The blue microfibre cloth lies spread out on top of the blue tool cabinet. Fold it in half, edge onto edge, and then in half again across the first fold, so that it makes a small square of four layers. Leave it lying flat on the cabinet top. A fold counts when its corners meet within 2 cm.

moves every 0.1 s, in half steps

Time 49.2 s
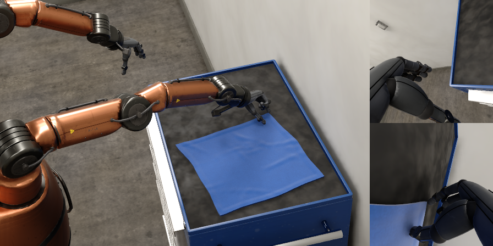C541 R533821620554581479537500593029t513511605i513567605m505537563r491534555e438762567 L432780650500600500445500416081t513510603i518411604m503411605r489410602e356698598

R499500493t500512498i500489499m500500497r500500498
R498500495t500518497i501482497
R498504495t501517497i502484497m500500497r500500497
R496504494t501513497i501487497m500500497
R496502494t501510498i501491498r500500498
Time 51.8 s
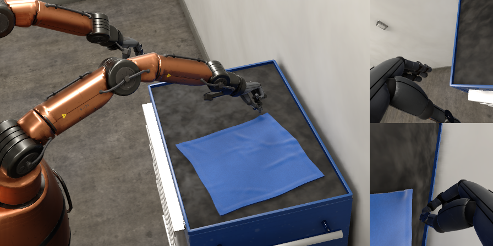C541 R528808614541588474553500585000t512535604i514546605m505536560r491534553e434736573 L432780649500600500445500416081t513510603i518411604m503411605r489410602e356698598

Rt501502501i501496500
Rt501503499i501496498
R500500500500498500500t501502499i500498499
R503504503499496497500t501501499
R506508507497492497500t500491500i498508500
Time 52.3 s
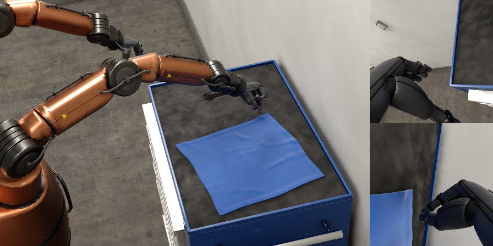C541 R528808614541587474552500585000t512535604i514545606m505537562r491534556e434736572 L432780649500600500445500416081t513510603i518411604m503411605r489410602e356698598

R505512509495490496500t500494500i499505500
R507514509495488496500t500487500i499512500
R509516510496486494500t500496500i499504500
R509516510496486494500t500489500i499510500
R508516512494488493500t500498500i500503500
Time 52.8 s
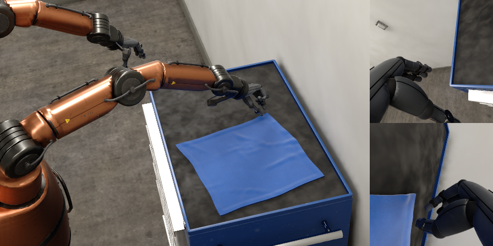C541 R530812617548584476542502591010t512524604i512555605m505537562r491534556e437744571 L432780649500600500445500416081t513510603i518411604m503411605r489410602e356698598

R506516511494488493500t500489500i500510500
R507514509495488496500t500499500i500502500
R504514506499492497500t500491500i500509500
R501520503
R500520500
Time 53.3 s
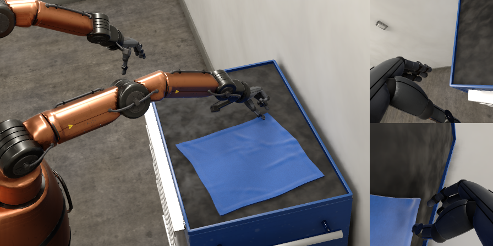C541 R532816619553582477535503594022t512515605i513564606m505537562r491534556e438753569 L432780649500600500445500416081t513510603i518411604m503411605r489410602e356698598

R500518500
R500510500
R498506499
hold
hold
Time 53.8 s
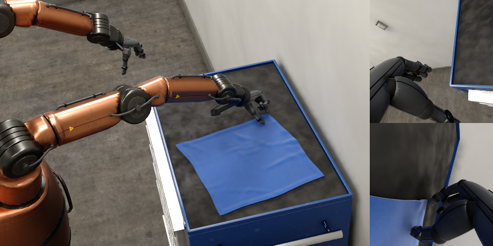C541 R532820619553582478535503594028t512511605i513568606m505537562r491534556e438756568 L432780649500600500445500416081t513510603i518411604m503411605r489410602e356698598

hold
hold
hold
R501496498
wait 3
R500502500
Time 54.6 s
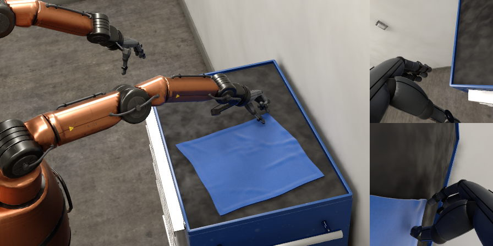C541 R532819619553582478535503594028t512511605i513568606m505537562r491534556e438756568 L432780649500600500445500416081t513510603i518411604m503411605r489410602e356698598

R500504500
R498506499
R498506499t500502500i500498500
R498504499t500504500i500496500
R498506495t500502500i500499500
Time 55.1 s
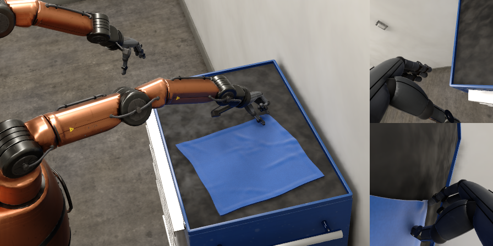C541 R532821619553582478535503594026t512513605i513566606m505537562r491534556e438758568 L432780650500600500445500416081t513510603i518411604m503411605r489410602e356698598

R498504495t500503500i500498500
R498502495t501509499i501491499m500500499r500500498
R497504492t502515497i502484497m500500497
R497506492t502518496i502482496r500500497
R499506493t501515496i501486496m500500497
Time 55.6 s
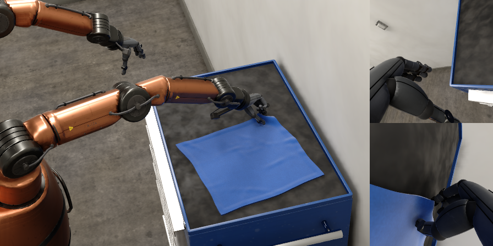C541 R531822617553582478535503594006t513526602i514552603m505537560r491534554e438754568 L432780649500600500445500416081t513510603i518411604m503411605r489410602e356698598

R499504493t501510498i501491498m500500497r500500498
R499504493t501508499i501494499r500500498
R497504492i501494499m500500497r500500498
R497506490t501508498i501492498r500500498
R497508490t501509497i501490497m500500498r500500498
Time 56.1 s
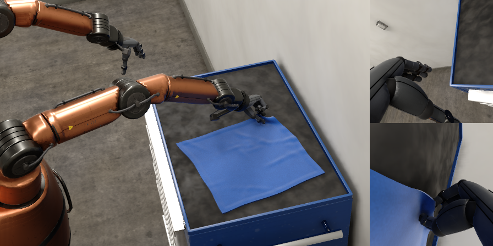C541 R531822616553582478535503594000t513533602i514548603m505537556r491534551e439751568 L432780650500600500445500416081t513510603i518411604m503411605r489410602e356698598

R497508490i501489497m500500498r500501498
R497508490t502510496m500500498r500501498
R498508488t502511496i502489496m500501498r500501498
R498508488i502488496
Rr500501499
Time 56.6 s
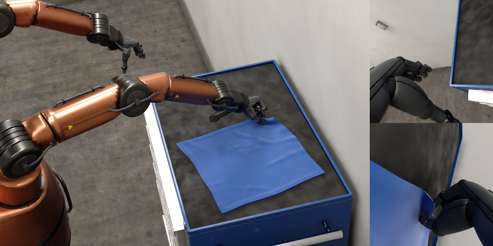C541 R530822615553582478535502594000t513532603i514547604m505538553r491535548e439748567 L432780649500600500445500416081t513510603i518411604m503411605r489410602e356698598

Rt502512496
R500510494i502488495
Rt502513496
R500500500500500500500t502513495
R499490497500506500500i503487495
R498476495501512498500
R494460493505516504500t501510497i501490497
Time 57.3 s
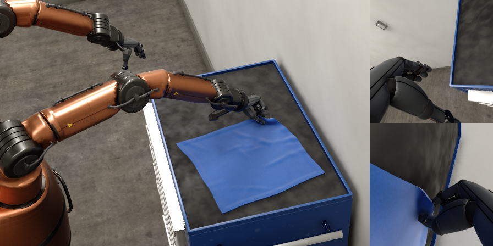C541 R530820614553581476539502592000t514532603i516547604m505538553r491536547e438744569 L432780649500600500445500416081t513510603i518411604m503411605r489410602e356698598

R492452494508518512500t500505498i499495498
R490452494511518520500t500505499
R488456493514518525500
R487458490515516526500
R486462492517516527500
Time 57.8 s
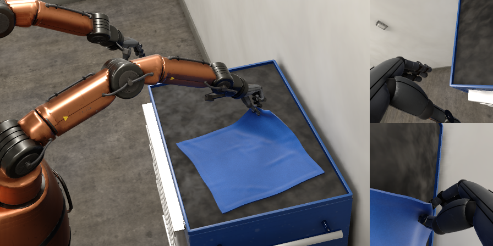C541 R527808613533592479553501585000t513532604i514547605m505538553r491536547e436734569 L432780650500600500445500416081t513510603i518411604m503411605r489410602e356698598

R485468489519514527500
R485472489519512527500m500500501
R483474489519512527500
R480474490520514525500
R468468483518518520500
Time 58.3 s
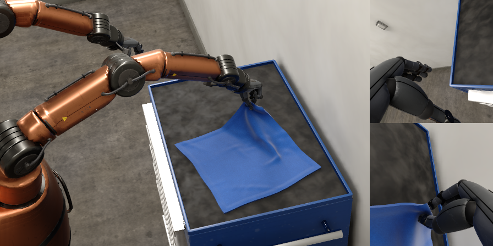C541 R521800611507600493563501577000t512532604i514547604m505538554r491536547e439728563 L432780649500600500445500416081t513510603i518411604m503411605r489410602e356698598

R451460478514524514500
R433462475508530507500
R420470469503534503500
R414484467500534500500t501507498i500493498
R414498467500534500500t502508497i501492497m500500499
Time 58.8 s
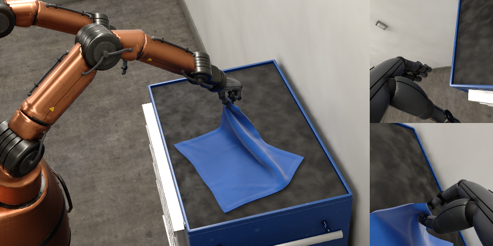C541 R503792604500600500582500557000t512532604i514547604m505538554r491536547e426702561 L432780650500600500445500416081t513510603i518411604m503411605r489410602e356698598

R418516468499536502500t502510496i501490496
R422530470499536502500t503512496i502488496
R430544476498534499500t503514495i502487495
R442554478498532499500t503511496i502490496
R455558484498524499500t502510497i501492497
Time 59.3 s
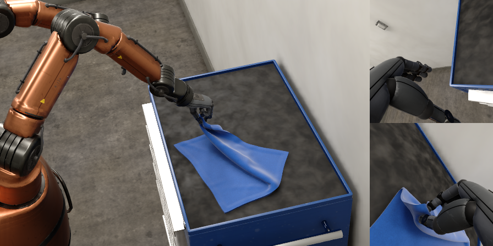C541 R483801596499600500596501528000t511532604i514546604m505538553r491536547e414696567 L432780649500600500445500416081t513510603i518411604m503411605r489410602e356698598

R469552487500512500500t502506498i500495498e516516502
R482534491500504500500e521510491
R493512495e510504496
Rm500500501e503502499
hold
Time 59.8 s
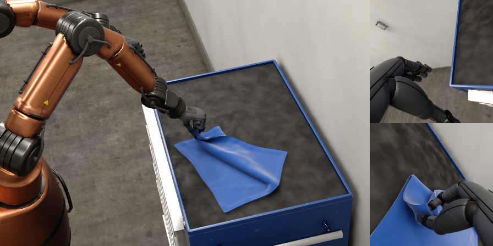C541 R478809594500600499598501522000t511532604i514547605m505538553r491536547e417698567 L432780649500600500445500416081t513510603i518411604m503411605r489410602e356698598

hold
R490510504
R477520508
R472526510502500501500
R472528510
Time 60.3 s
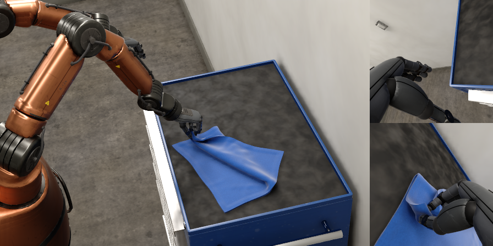C541 R475812595500600499597501522000t511532604i514547605m505538554r491536547e418700568 L432780649500600500445500416081t513510603i518411604m503411605r489410602e356698598

R482528508
R490526504
R496516500
R498506499
hold
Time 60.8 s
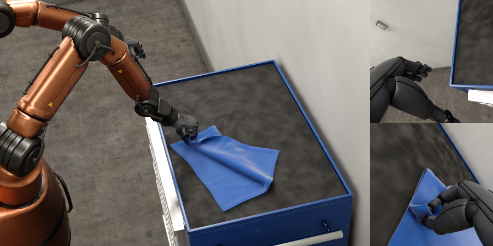C541 R472818597499600500597501522000t511532604i514547605m505538554r491536547e420703569 L432780649500600500445500416081t513510603i518411604m503411605r489410602e356698598

R500500500
hold
Rt502503499i500498499m500500502r500499502
Rt502496500i499505500m500500504r500498505
Rt502491501i499509501m500497506r500499506
Rt502491501i499510501m500499506r500499505
Rr500499504
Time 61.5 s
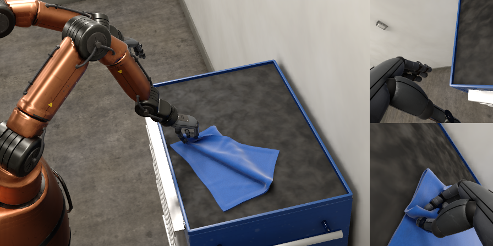C541 R472818597499600500597501522008t512525605i513554605m505536559r491534553e420703569 L432780650500600500445500416081t513510603i518411604m503411605r489410602e356698598

Ri500503500m500501503
hold
Ri500499500
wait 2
R496478498t500497500i500503500
R493454495t500495500i500505500
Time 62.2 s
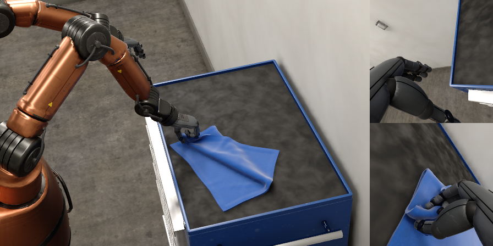C541 R472817597499600500598501522013t513521605i513557605m505537562r491533555e419702569 L432780650500600500445500416081t513510603i518411604m503411605r489410602e356698598

R494436493t500492500i500508500
R505432487500498500500t500496500i500504500
R540450477500494500500t500495500i500504500
R576476468500492500500i500503500
R596494461498492499500
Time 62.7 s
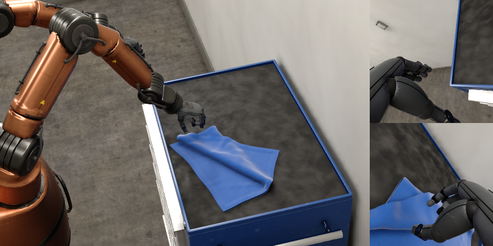C541 R477803593500600500597500525024t512514605i513564605m505537562r491533555e417694562 L431780650500600500445500416081t513510603i518411604m503411605r489410602e356698598

R600498461498492499500t500498500
R598498460501492498500
R598498460501492498500i500501500
R601498459500490500500
R600498461500490500500t500499500i500501500
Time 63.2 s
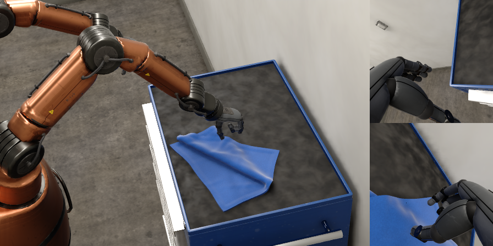C541 R504803583500600500594500533027t512512605i513566605m505537562r491533555e432703553 L432780649500600500445500416081t513510603i518411604m503411605r489410602e356698598

R595498463501492498500
R585498468501494498500
R564498475501494498500
R546498482
R525498491500498500500
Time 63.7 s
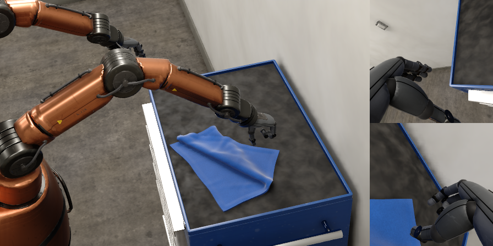C541 R528803574500600500592499539028t512511605i513567605m505537562r491533555e442716547 L432780649500600500445500416081t513510603i518411604m503411605r489410602e356698598

hold
R500498500
hold
R499502502
R504522510500498500500e505522513
